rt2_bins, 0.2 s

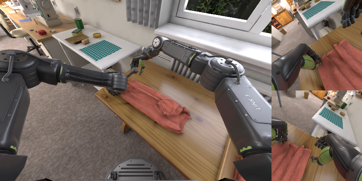R 634 -8 85, -17 13 -98, 64 77 -1, 42, tips 15 18 125, 21 76 125, 4 76 125, -12 75 122, -27 78 109. L 517 95 23, 15 -17 -97, -73 -69 1, 0, tips 16 -39 125, 21 -54 127, 5 -50 126, -13 -47 122, -28 -49 109. Base. Head 0 49. Camera 102 0 509, 66 0 -75, 0 -100 0

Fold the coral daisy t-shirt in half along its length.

0 128 137 122 129 130 133 142 128 128 128 128 128 128 128 128 128 128 128 128 128 128 128 128 128 128 128 128 128 255 128 128 128 128 128 128 128 128 128 128 128 128 128 128 128 128 128 128 128 128
